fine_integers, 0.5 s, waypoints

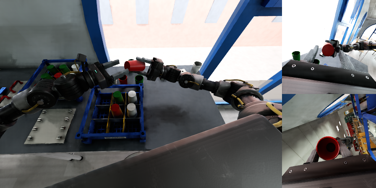R 530 -126 1104, 23 91 34, -14 38 -92, 56. L 496 -46 1141, 34 -94 -7, -94 -34 0, 67. Base. Head -17 54. Camera 119 -21 1450, 56 -17 -81, -29 -96 0
53037,-12571,110378,-11867,2906,-188,5585,49649,-4627,114071,15161,-10664,14230,6748,0,0,0,-2988,9487

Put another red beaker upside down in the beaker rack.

53064,-12605,110364,-11860,2909,-185,4608,51199,-8808,111952,15005,-10528,14289,2748,-5,2,-2,-2993,9486
